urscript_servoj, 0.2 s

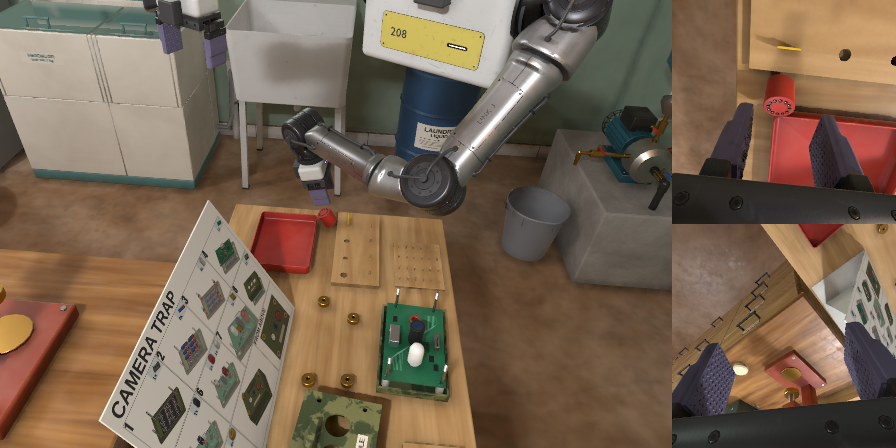R joints 69 59 -48 124 94 -115 62, 409 -300 472, 0 0 -100, 0 100 0, 94. L joints 39 -13 -98 86 53 -102 37, 190 -165 104, -17 21 -96, 90 42 -7, 50. Torso joints 505. Base. Camera 1013 372 803, -67 -40 -63, -55 84 4
servoj([1.1962, 1.0349, -0.8417, 2.1720, 1.6408, -2.0094, 1.0824]) # right
rq_move(0) # right
servoj([0.6886, -0.2184, -1.7024, 1.5060, 0.9292, -1.7788, 0.6516]) # left
rq_move(120) # left
set_torso([0.505])
set_base([0.000, 0.000, 0.0000])

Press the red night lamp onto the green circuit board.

servoj([1.1956, 1.0356, -0.8414, 2.1722, 1.6403, -2.0084, 1.0817]) # right
servoj([0.6689, -0.2279, -1.7066, 1.4745, 0.9159, -1.7602, 0.6642]) # left
set_base([0.000, 0.000, 0.0003])
